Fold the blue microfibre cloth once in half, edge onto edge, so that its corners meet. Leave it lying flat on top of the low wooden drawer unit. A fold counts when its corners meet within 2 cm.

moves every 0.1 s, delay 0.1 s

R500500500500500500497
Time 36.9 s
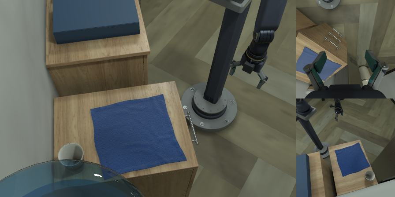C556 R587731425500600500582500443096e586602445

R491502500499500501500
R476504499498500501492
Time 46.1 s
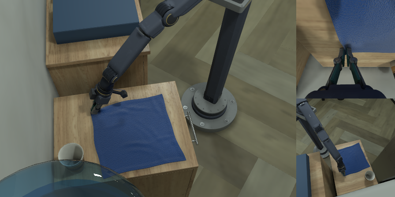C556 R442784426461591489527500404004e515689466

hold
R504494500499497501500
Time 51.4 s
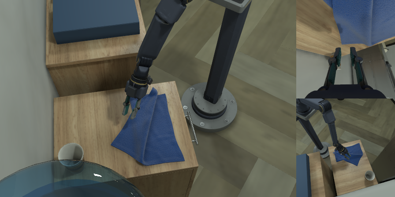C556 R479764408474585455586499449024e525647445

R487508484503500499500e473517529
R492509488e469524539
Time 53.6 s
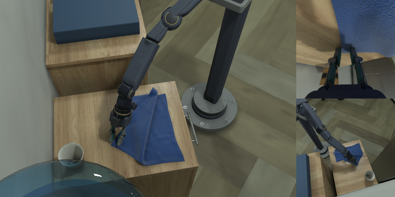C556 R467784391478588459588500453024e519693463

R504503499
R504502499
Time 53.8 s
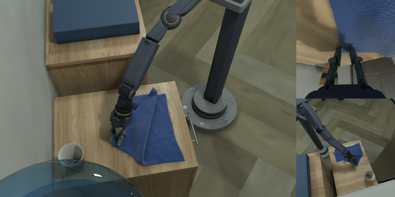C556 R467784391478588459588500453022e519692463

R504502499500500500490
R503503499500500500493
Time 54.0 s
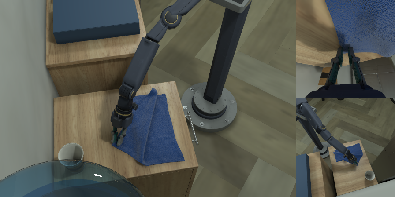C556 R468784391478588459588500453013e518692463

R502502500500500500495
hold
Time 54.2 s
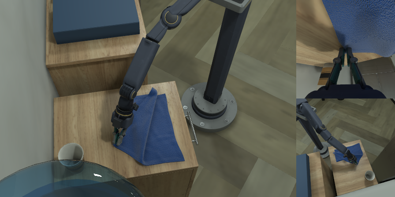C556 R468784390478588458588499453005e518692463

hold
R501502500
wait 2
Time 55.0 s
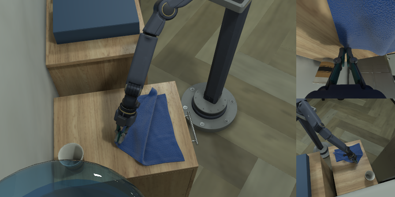C556 R471778391472587460590509458004e514681463

R515479505505494509500e507455477
R520480504505493510500e504464487
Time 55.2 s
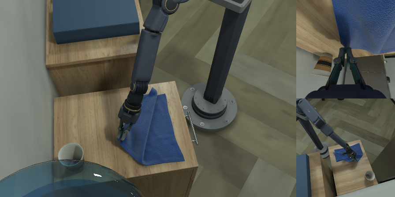C556 R474774392468586461591518464004e513670458

R528480501505491512500
R533482496505490514500
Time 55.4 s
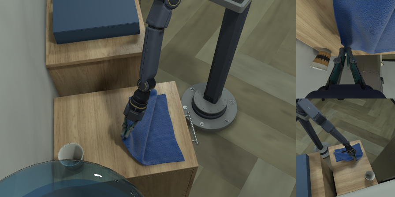C556 R479770393463585462592527470004e514662456

R535486493504489515500
R537492491503489514500
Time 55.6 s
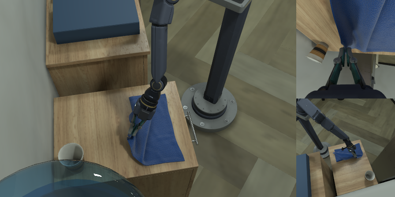C556 R486766391457582462590537478004e514658456

R537496490502489514500
R537500491502489515500
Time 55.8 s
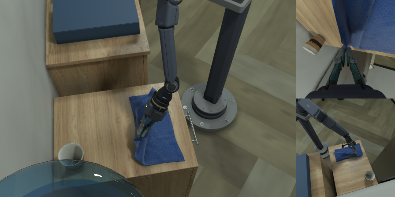C556 R494764389452578460587547486004e516657453

R538503491501488515500
R538507491500488514500
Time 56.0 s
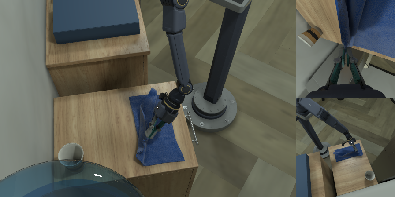C556 R503764387447572456582557495004e519658449

R538511491500488514500
R538513490499488514500
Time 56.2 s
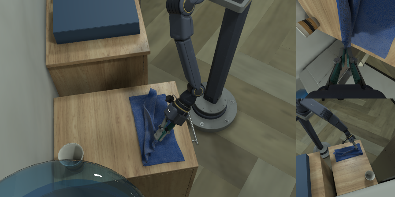C556 R509766386444568452577564500004e524662445

R537515489499489513500
R536518489499490512500e539524478
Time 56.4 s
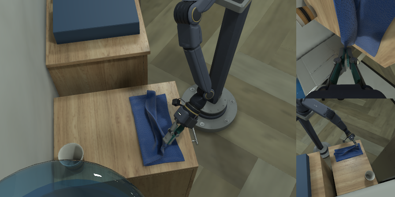C556 R518769384442562447570571507004e530667440

R534520490498490510500e548523477
R528521491498493507500e545521483
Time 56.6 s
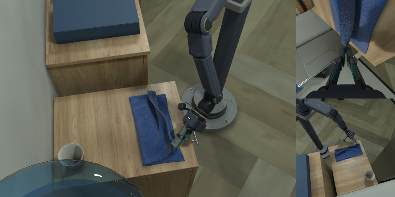C556 R528774381441554440560579512004e538672436

R519521493499497504500e535520491
R511515496500499501500e522514496
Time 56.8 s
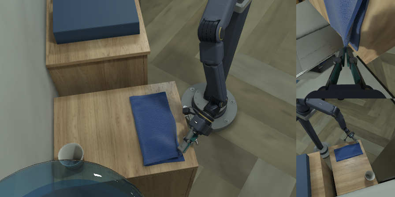C556 R533778379441551437556582513004e548677432

R505507498
hold
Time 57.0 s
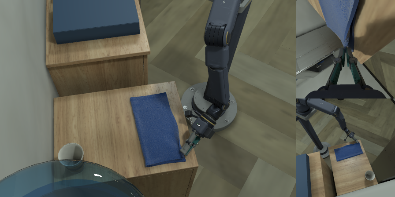C556 R534781378441550437555582514004e554681431

hold
hold
hold
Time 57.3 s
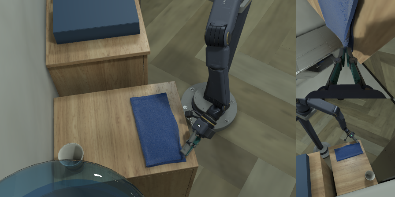C556 R535781378441551437556582514004e554681431

R499499500500500500512
R499498499500500500520e505496497
R498497499e508495496
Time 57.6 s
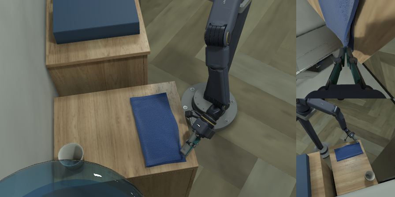C556 R535781378441551437556582514004e554681431

Re507495496
R499498500
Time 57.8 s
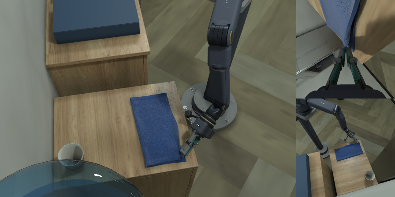C556 R534780378441550437556582514004e556680430

R500497500e506495497
R510494503
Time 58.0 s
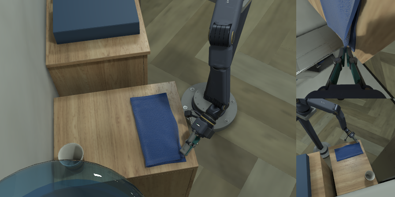C556 R534780378442551436556582514004e557679429

R521489505500500500526
R523482506
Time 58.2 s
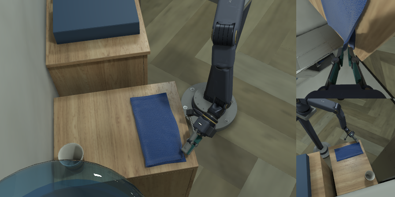C556 R537778379442551436556582514015e559677428

R521475506500500500527
R519467507
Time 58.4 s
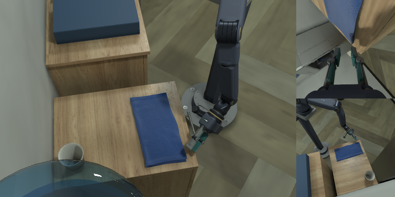C556 R542774380442551437556582514032e560674427

R516462506500501500518
R512465505
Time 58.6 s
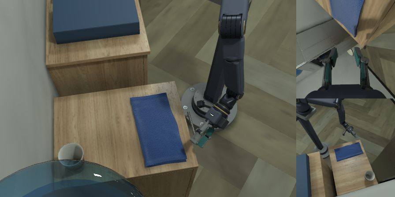C556 R546766382442551437556582514048e561667425

R509473503500500501500
R505486501
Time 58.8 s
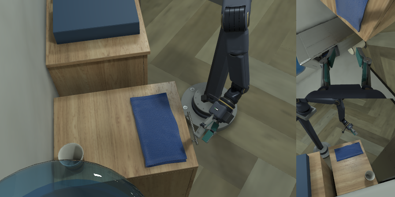C556 R549759383442551437556582514055e562659425

R501496500
hold
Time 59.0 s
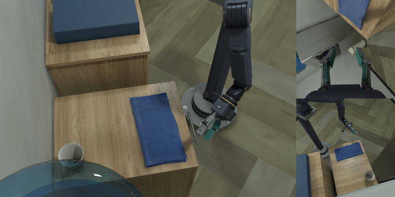C556 R550756383441551437556582514055e563656425

hold
R500500500
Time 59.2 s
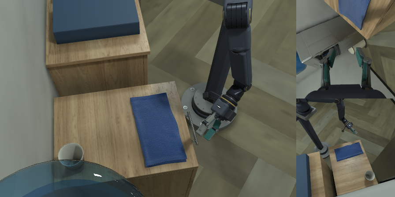C556 R550756383441551437555582514055e563656425

hold
hold
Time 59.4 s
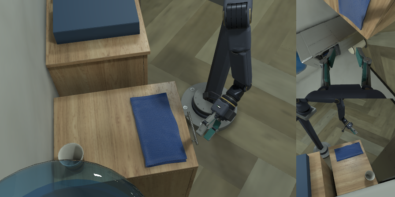C556 R549756383441550437555582514055e563656425

hold
hold
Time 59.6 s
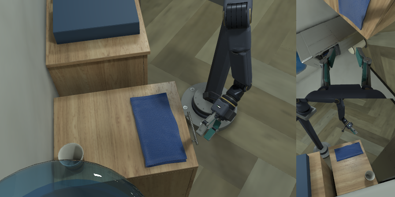C556 R550756383441550437555582514055e563656425

hold
hold
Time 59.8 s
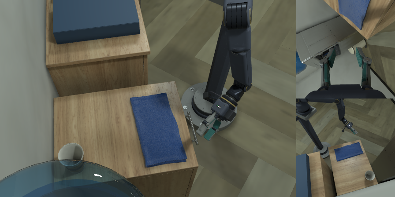C556 R550756383441550437555582514055e563656425

done
